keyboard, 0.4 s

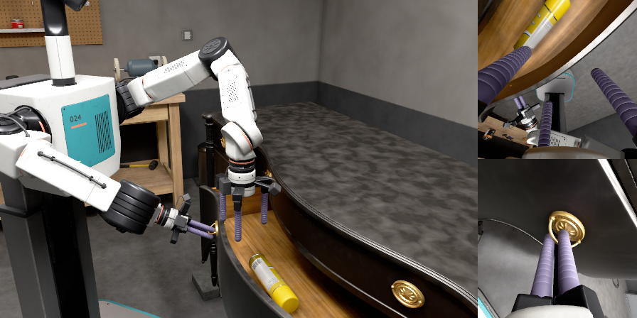R -95 721 1221, 90 43 8, 43 -90 4, 10. L 7 539 957, 0 100 0, -15 0 -99, 111. Camera 1476, 0 35 94, 100 0 0

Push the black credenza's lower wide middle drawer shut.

R> d68 f1 w28 x10
